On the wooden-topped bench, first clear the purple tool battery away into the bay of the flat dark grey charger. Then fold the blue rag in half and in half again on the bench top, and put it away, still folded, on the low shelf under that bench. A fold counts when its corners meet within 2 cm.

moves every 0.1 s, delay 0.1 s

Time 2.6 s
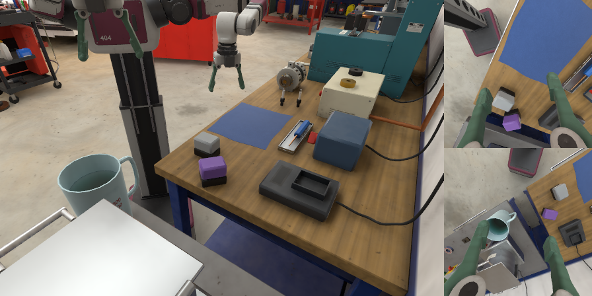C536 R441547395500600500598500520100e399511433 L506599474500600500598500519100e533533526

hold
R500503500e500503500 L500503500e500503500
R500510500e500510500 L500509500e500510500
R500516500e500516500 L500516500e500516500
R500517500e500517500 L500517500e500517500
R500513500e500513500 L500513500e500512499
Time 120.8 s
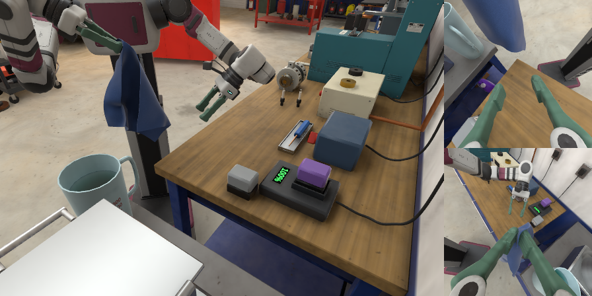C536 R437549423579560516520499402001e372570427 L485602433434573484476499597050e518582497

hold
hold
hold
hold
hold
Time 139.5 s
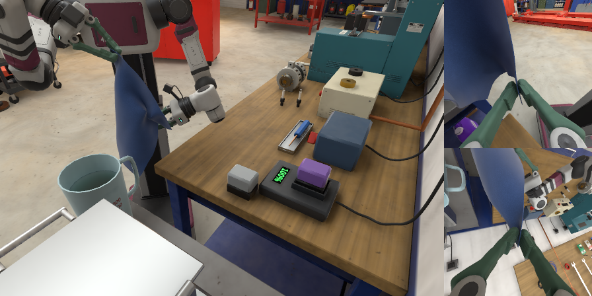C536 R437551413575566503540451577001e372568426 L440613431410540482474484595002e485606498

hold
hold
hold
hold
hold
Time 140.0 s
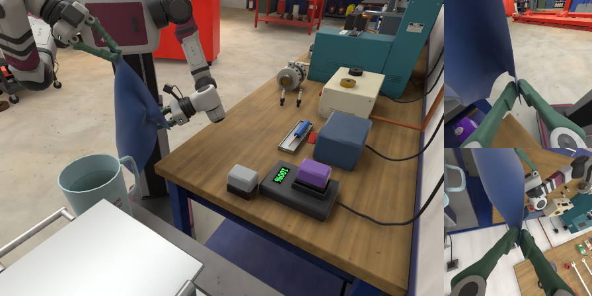C536 R437552413575566503540451577001e372568426 L440613431410540482474484595002e485606498

hold
hold
R500499500503502500500 L508498500501500498500
R501499499506504500500 L515495500502500496500
R503499499506505500500 L518494500502500496500
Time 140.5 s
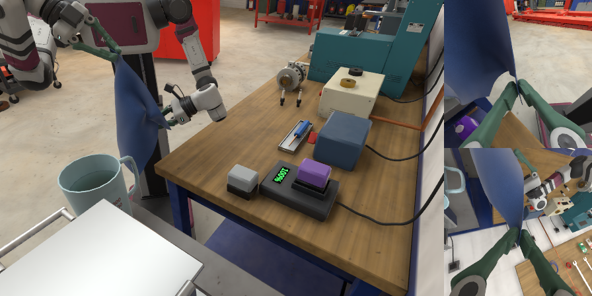C536 R437551413576565504542447574001e372567426 L444612431411543482473483595002e488605498

R504498499506505500500 L519494500502500495500
R504498499507506499500 L520493500503500495500
R504499498509506499500 L520492499503499495500
R505499497510507500500 L520491499503499494500
R507498496510507500500 L522489499503500493500
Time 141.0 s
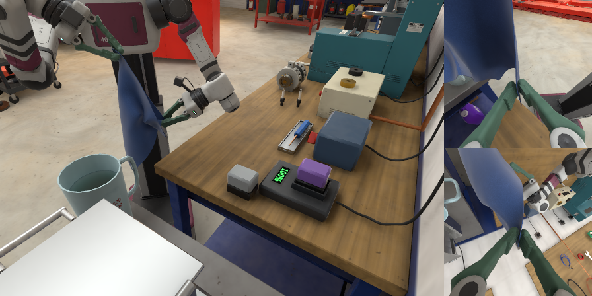C536 R440551412576564505549436559001e373567426 L455608431416552484471481594002e499599495

R509497495511508499500 L525489499503499493500
R510497495512509499500 L526490499504498493500
R512498495513509500500 L528490501504498492500
R513498494515510500500 L529489501504498492500
R514498494516510499500 L530488501504498491500
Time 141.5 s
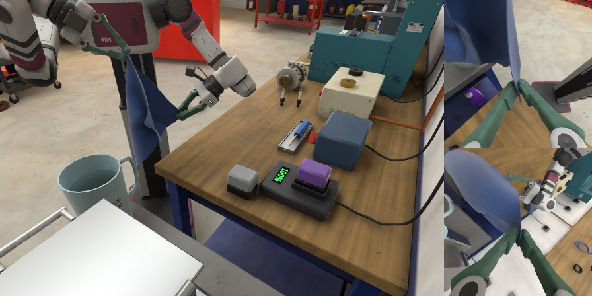C536 R445550409578563508556426536001e376565425 L468602431424564486466480592002e508592493

R515498493516510499500 L532487502504498491500
R517499493517511500500 L533486503504497491500
R518500493517511501500 L533486504504496491500
R519501494517511501500 L533486505504496491500
R519501494518512501500 L533485506504496491500
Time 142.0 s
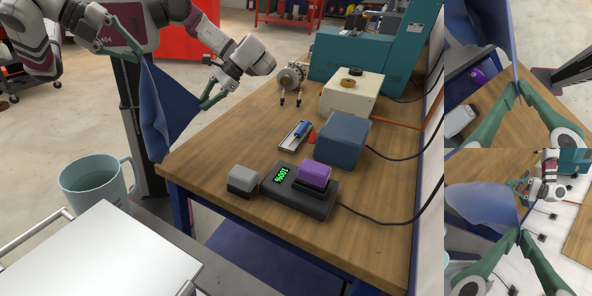C536 R455549405579560512560420498001e381561425 L487595432437577487457480588002e519579493

R519502494518512502500 L532484507503496491500
R519504495517511502500 L531484508503496491500
R519505496516510502500 L530484509503495492500
R518506497515510503500 L529484510503495492500
R517507498515510503500 L528485511503496492500
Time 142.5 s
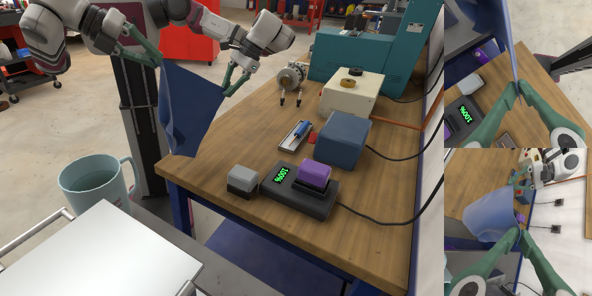C536 R466551402580558515559430460001e388557426 L505586436452587487446482582002e528565496

R516507499514509503500 L526485511502496493500
R514507499512509503500 L523485512502496494500
R513508499511508503500 L521485512502496495500
R512508500511507503500 L519485511501496495500
R511508500510507503500 L517485511501496495500
